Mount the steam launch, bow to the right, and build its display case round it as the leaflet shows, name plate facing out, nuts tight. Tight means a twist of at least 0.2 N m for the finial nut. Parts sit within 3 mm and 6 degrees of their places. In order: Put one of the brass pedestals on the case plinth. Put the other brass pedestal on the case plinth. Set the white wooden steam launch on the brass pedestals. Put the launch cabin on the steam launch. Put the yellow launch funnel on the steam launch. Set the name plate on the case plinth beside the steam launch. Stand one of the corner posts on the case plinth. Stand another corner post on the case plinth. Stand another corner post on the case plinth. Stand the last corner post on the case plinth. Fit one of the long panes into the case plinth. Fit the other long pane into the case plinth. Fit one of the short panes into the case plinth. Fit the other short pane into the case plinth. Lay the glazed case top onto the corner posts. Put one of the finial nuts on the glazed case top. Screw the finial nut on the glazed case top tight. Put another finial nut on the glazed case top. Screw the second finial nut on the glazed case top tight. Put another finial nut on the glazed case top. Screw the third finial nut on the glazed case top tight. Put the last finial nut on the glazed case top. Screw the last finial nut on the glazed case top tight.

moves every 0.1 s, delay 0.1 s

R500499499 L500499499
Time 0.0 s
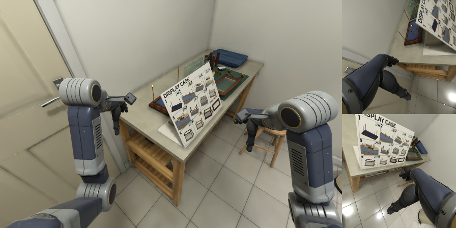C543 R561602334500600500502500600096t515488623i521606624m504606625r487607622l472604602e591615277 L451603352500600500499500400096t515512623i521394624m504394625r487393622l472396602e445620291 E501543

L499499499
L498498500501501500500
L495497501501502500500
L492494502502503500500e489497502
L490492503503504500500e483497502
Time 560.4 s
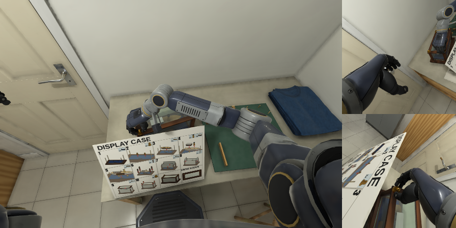C556 R464651327500600500401500488015t513532624i524562625m506563625r490540563l479540557e563607309 L385580302508598520465521409066t515494625i521413625m504413625r488412622l473411609e381590218 E491556

R499504498500548500500
R499504498500550500500
R499504499501552500500
R499504499501553500500e464511490
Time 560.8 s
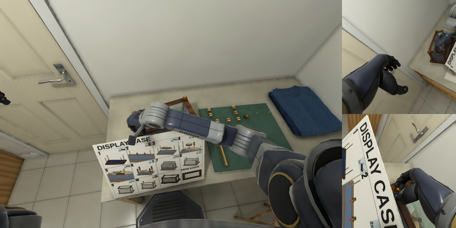C556 R464651327501600499423501564015t513532624i524562625m506562625r490540562l479539556e559617299 L385580303508598519465521409066t515494625i521413625m504413625r488412622l473411609e381590218 E491556

R499504499501553501500e459502498
R499503500501552501500t504507499r500501499e454497501
R499503500500550500500t504506499
R499498500501532500500t502502500i500499500m500499500r499500500
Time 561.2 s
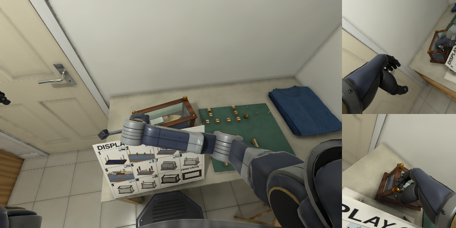C556 R463651327500600500492500600015t513532624i524562625m506562625r490541562l479539556e542619297 L385580303508598520465521409066t515494625i521413625m504413625r488412622l473411609e381590218 E491556

R499494499t500499500i500501500m500501500r500499501
R500494499t500498500i500503500m500502500
Rt500496500i500504500m500503500
Ri500503500m500503500r500500501l500500501
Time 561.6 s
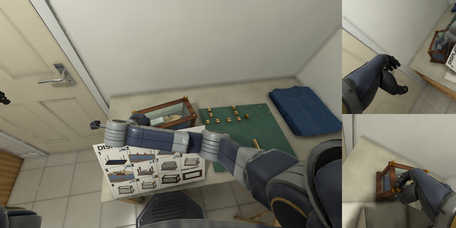C556 R463649327501600500520500598017t513531624i524563625m506563625r490540562l479539556e535617297 L385580302508598519465521409066t515494625i521413625m504413625r488412622l473411609e381590218 E491556

Rt501497500i500502500r500500502l500500502
R501499500500498501500m500501500
R501499500500481501500t501499500i500501500r500500502l500500502
R502499499500462500500r500500502e535505501
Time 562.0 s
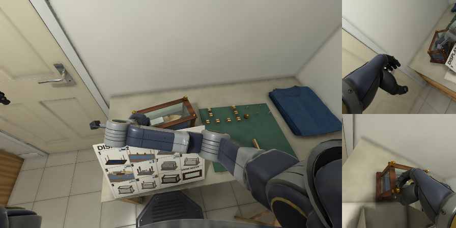C556 R463649327500600500519500598024t514527624i524566625m506566625r490540564l478539557e535617297 L385580302508598520465521409066t515494625i521413625m504413625r488412622l473411609e381590218 E491556

R503499498500453500500
R503499498500451500500l501500501
R502499498500451500500e538497503
R501499498500452501500
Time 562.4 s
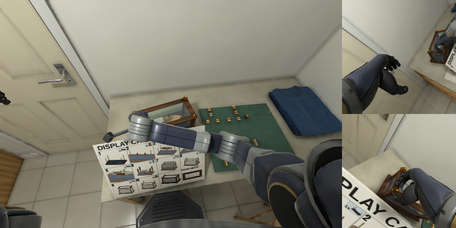C556 R464649327501600500454500589024t514527624i524566625m506566625r490540566l479539559e551619296 L385580302508598520465521409066t515494625i521413625m504413625r488412622l473411609e381590218 E491556

R501499499500452501500
R502500499499451500500e521476523
R503500500499452500500
R503499501499454501500
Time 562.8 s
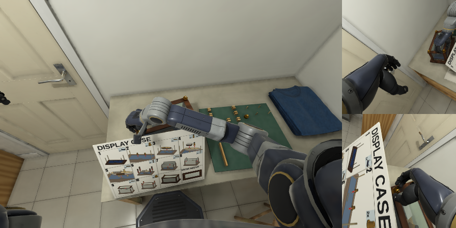C556 R464649326501600500406501534024t515527624i524566625m506566625r490540566l479539559e563612303 L385580302508598520465521409066t515494625i521413625m504413625r488412622l473411609e381590218 E491556

R502499500499453501500
R501498500499452501500t500502500i500499500m500497500
R501499500500451501500t500504500i500496500m500495500
R501501500500452500500m500495500
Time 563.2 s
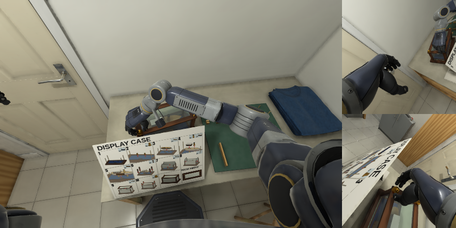C556 R464649326501600500407501463023t515527624i524566625m506566625r490540566l479539559e559602312 L385580302508598520465521409066t515494625i521413625m504413625r488412622l473411609e381590218 E491556

R500504500499470500500t500504500i500496500m500496500
R501507499500493501500t500503500i500496500m500499499
R502506498501518500500t500499500i500501500m500499499e517509494
R503505498500540499500t501506499i499499500m500497499r500500499l500500499e533516487
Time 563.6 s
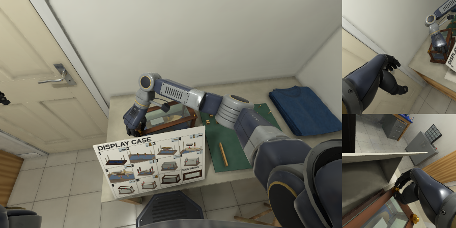C556 R465651327500600500432500427015t515531624i524562625m506561625r490540566l479539559e550598316 L385580302508598519465521409066t515494625i521413625m504413625r488412622l473411609e382590217 E491556

R502504499500548500500t502508498i499498499r500500498l500500498e535520482
R501501498500549500500t503510498i499496499m500494499r500500497l500500497e528518481
R500501497500548500500m500493498r500500497
R500500497500546501500t503510497i499495498m499492497r500500497l500500498
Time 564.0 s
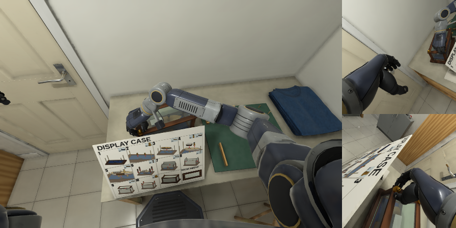C556 R464652327501600500401501483018t514531624i524563625m507563626r490540564l479539557e562605310 L385580302508598519465521409066t515494625i521413625m504413625r488412622l473411609e381590218 E491556

R499500497501546501500t503512497r500500497l500501498
R499500498501549501500t503513496i499494498l500501498
R499499498500552501500t503514496m500492497r499501498l500501498
R498499498500553501500t503515495i499493498l500501498
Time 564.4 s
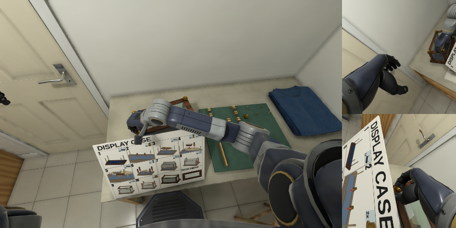C556 R464652326501600500410501544017t514530624i523563625m506562625r491540560l479540555e562615300 L385580302508598519465521409066t515494625i521413625m504413625r488412622l473411609e381590218 E491556

R498500499501552500500t503516495m500491497r500501498l500501498e461508494
R498500499501552500500
R498497499501544501500t502511497i500496499m500495498
R499492499501523501500t501502500i500499500m500499500r500500501l500500501
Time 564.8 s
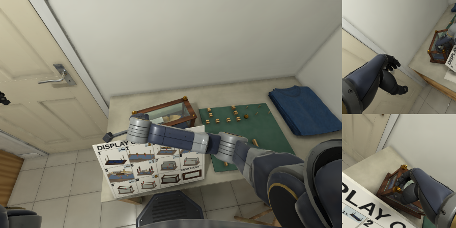C556 R464652327501600499478501597016t514530624i523562625m506562626r490541558l478541552e546619296 L385580302508598519465521409066t515494625i521413625m504413625r488412622l473411609e381590218 E491556

R499489499t501499500i500501500m500501500
Rt501497500i500503500m500502499
Ri500503500m500505499r499500501l500499501
Ri500503500r500500502l501498503
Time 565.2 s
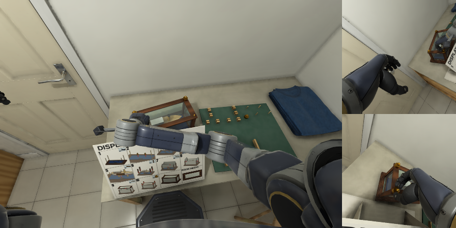C556 R464649326500600499497501600017t514530624i523563625m506562626r490541559l478541553e541618296 L385580302508598519465521409066t515494625i521413625m504413625r488412622l473411609e381590218 E491556

Rt501499500m500502500l500499503
R501499500501491500500r500500502l500500503e508499503
R501499499500471500500r500500502l500500503
R502498498500455500500r500500502e540502500
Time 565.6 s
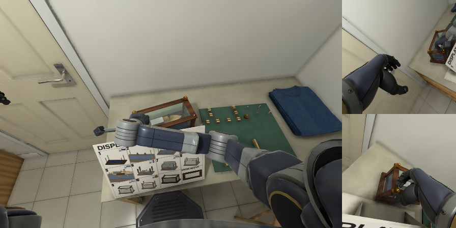C556 R463649327500600500492500600024t514527624i524566625m506567625r490541561l478540556e542618297 L385580302508598520465521409066t515494625i521413625m504413625r488412622l473411609e381590218 E491556

R503499498500448501500r500500502
R503499499500447501500r500500502l501500501e537490508
R502498499500448501500r500500502
R502499499500449500500
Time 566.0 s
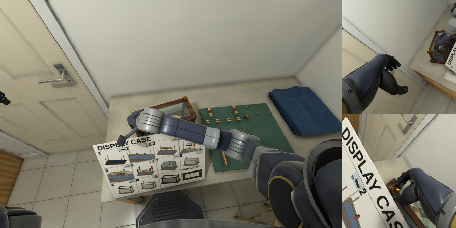C556 R464649326501600500426501567024t515527624i524566625m506567625r490541564l478540559e559617298 L385580302508598520465521409066t515494625i521413625m504413625r488412622l473411609e381590218 E491556

R502500500500450500500r500499501l500499501
R502499500499452501500r500499501
R502498500499453501500
R502498500499452501500t500503500i500498500m500497500
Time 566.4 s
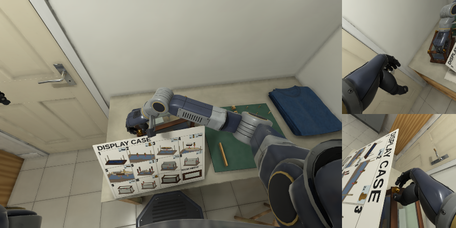C556 R464649326502600501400501507024t515527624i524566625m506567625r490540565l479539560e564607308 L385580302508598519465521409066t515494625i521413625m504413625r488412622l473411609e381590218 E491556

R501499500499450501500t500504500i500497500m500495500
R500501500500451501500t500504500i500497500m500495500
R500504500500470501500t500504500i500496500m500495500
R501507499500494500500t500503500
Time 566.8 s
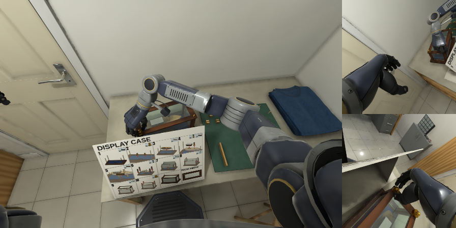C556 R464650327500600500428500430017t515531624i524564625m506562625r490540566l479539560e550598316 L385580302508598519465521409066t515494625i521413625m504413625r488412622l473411609e381590217 E491556

R502506498500520500500t500499500i500501500m501500500e518509494
R503505498500541500500t501506499i500499500m500498499r500500499l500500499e535517487
R503505498500549499500t502508498r500501498l501500498
R501503498500549500500t503509498m499494498r500500497l501500497
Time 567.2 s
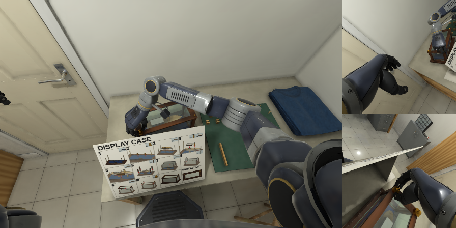C556 R464651327500600500414500449018t513530624i524563625m507563626r490540566l479539560e556601314 L385580302508598520465521409066t515494625i521413625m504413625r488412622l473411609e381590218 E491556

R500501498500547500500t502509498i499498499m500492497r500500497
R499500498500546501500t501509498i499496499r500500497l500500498
R499499498501547501500t501509497m500492497l500501498
R499499498501548501500t501511497i499496499r500501498l500501498
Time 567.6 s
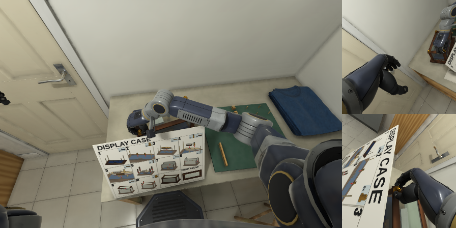C556 R464652326501600499402501518012t515534624i523560625m506562625r490540562l479539557e565609306 L385580302508598519465521409066t515494625i521413625m504413625r488412622l473411609e381590218 E491556

R499499499501550501500t501511497m499491497r500501498l500501498
R499499499501551500500t501513496i499496499r500501498l500501498e468516486
R499499500500552500500t502514495m500490496r500501498l500501498
R499499501500553501500t502515495i500495499m500489496r499501498l500501498e456501499
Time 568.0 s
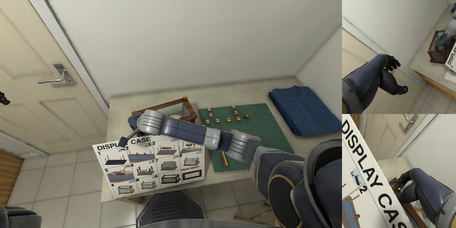C556 R464652326501600500440501580011t515535624i523558624m506562626r490541559l479540554e556619297 L385580302508598519465521409066t515494625i521413625m504413625r488412622l473411609e381590218 E491556

R500497500501544500500t501509497i500497499m500493497r500500499l500500499
R500492500501522500500t500502500i500501500m500499500r500499501l500500501
R500489500t500499500i499502500m499501500
Rt500497500i500504500m499503500r500500501
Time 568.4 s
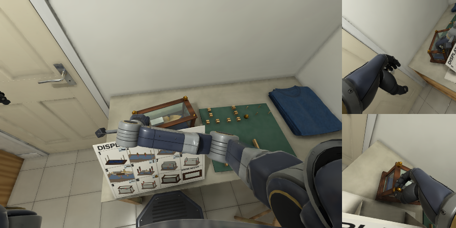C556 R464651327500600499495501600010t514535624i523557624m506562626r490542558l479541553e542618297 L385580302508598519465521409066t515494625i521413625m504413625r488412622l473411609e381590218 E491556

Rt500495500i500505500m500505500
Rt500495500i500505500m500505499r500500501l500499501
R501499499t500496501i500504501r500500502l500500502
R501499499501492500500i501503501m500501500r500500503l500500502
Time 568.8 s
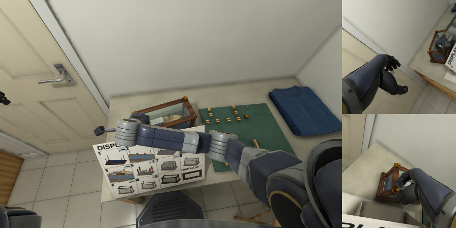C556 R463649327500600500495500600019t514530624i523563624m506566626r490542559l478541554e541618297 L385580302508598520465521409066t515494625i521413625m504413625r488412622l473411609e381590218 E491556

R502499499500471500500t501498500m501500500r500500503l500500502e527502500
R503499499500454500500t501499500i500501500r500500503
R504499498500448501500i500501500l500500502e542497502
R503499498500447501500r500500502e537489510
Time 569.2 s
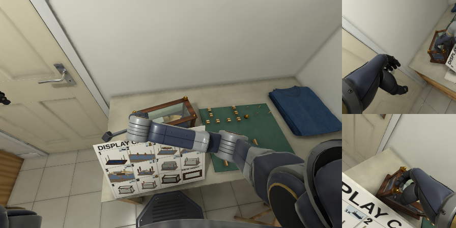C556 R464649327501600500457501590024t515527624i524566625m506567625r490541563l478540556e551619297 L385580302508598520465521409066t515494625i521413625m504413625r488412622l473411609e381590218 E491556

R502498499500448501500
R501499499500450500500r500499501l500499501
R502500500500451500500r500499501
R502499501499451501500
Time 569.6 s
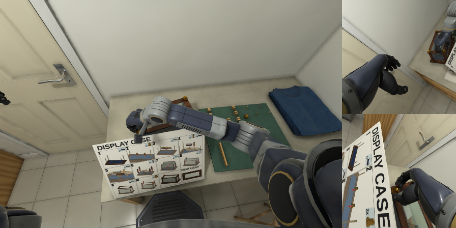C556 R464649326501600500406501533025t515527624i524566625m507567625r490541565l478540558e564612304 L385580302508598520465521409066t515494625i521413625m504413625r488412622l473411609e381590218 E491556

R502499501499452501500l501500501
R502499500499454501500t500503500i500498500m500497500r500500501
R501499499499469501500t500505500i500495500m500495500
R500500499500487501500t500505500m500495500
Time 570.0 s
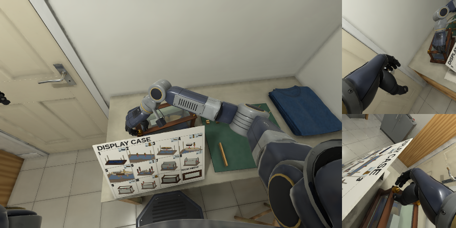C556 R465649326501600500408501461024t515528624i524566625m507567625r490540566l479539559e559602313 L385580302508598519465521409066t515494625i521413625m504413625r488412622l473411609e381590218 E491556

Rt500505500i500495500m500495500
Rt500501500i500499500m500499500
Rt501511496i499495498m499494497r500500498l500500499
Rt502522492i498490496m499489495r500500497l500500497
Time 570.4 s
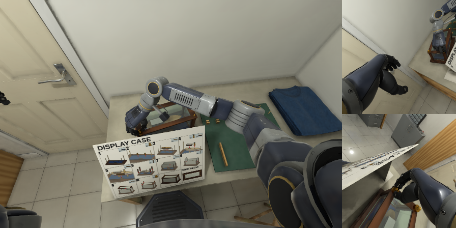C556 R464649327500600500413500451013t515533624i524560625m507562626r490540566l479540560e557601314 L385580302508598520465521409066t515494625i521413625m504413625r488412622l473411609e381590218 E491556

Rt503527488i498487495m499485493
Rt502520492i499493498m500487494r500500497l501500497
R501503499m500486494r500500497
R501508499r500500497l501501498
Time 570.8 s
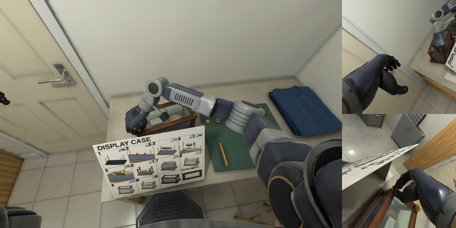C556 R464649327500600500413500451006t516537623i523555623m506562626r490540563l479540556e557601314 L385580302508598519465521409066t515494625i521413625m504413625r488412622l473411609e381590218 E491556

R501511499500503500500t502523490i499493497m499485493r500500497l500500498
R501514499500506499500t503527488i498492497m499483492l500500498
R501517499500508499500t504530485i498490495r500501497l500500498
R501520499500510498500i498490496m499483492l500501498e506507494
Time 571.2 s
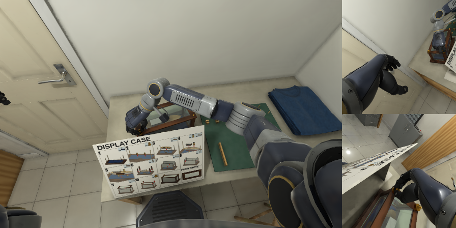C556 R464650327498600500411499454006t515537623i523554623m506561625r491540560l479540554e557602314 L385580302508598520465521409066t515494625i521413625m504413625r488412622l473411609e381590218 E491556

R502521499500519497500
R501521500499529497500r499501499l500501499
R501520500499533498500
R501519499499534498500
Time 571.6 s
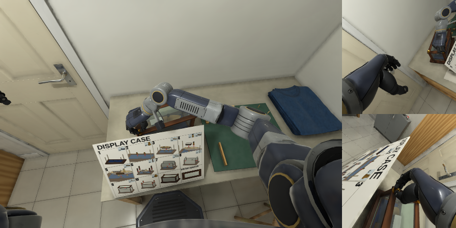C556 R463650328498600501403498477006t514536623i523553622m505561625r491541557l479541552e562605311 L384580303508598520465521409066t515494625i521413625m504413625r488412622l473411609e380591219 E491556

R501519500499534498500i499495498r500501499
R501519500499535498500
R501519500499535498500
R501519501498535498500
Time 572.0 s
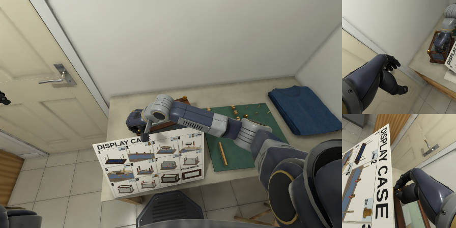C556 R463651327498600501406498535003t513537623i522550621m505561625r490543556l479541551e563613304 L384580303508598520465521409066t515494625i521413625m504413625r488412622l473411609e380590219 E491556

R501519501498535499500e483517481
R501519501498534499500
R501519501498524498500
hold
